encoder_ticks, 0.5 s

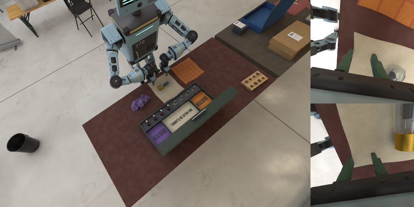R joints 73 35 -95 122 -123 85 -1, 303 -116 833, 0 0 -100, 100 0 0, 44. L joints 78 23 -100 116 60 -82 7, 302 52 834, 0 0 -100, 100 1 0, 44. Torso joints 493. Base. Camera 1061 -513 2036, -41 21 -89, 60 80 -9
2874,2451,973,3431,646,3011,2031,44,2939,2314,906,3364,2732,1109,2125,44,493,0,0,2048

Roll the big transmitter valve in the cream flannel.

2852,2447,959,3405,617,2988,2022,44,2917,2309,891,3336,2707,1131,2115,44,493,0,0,2048
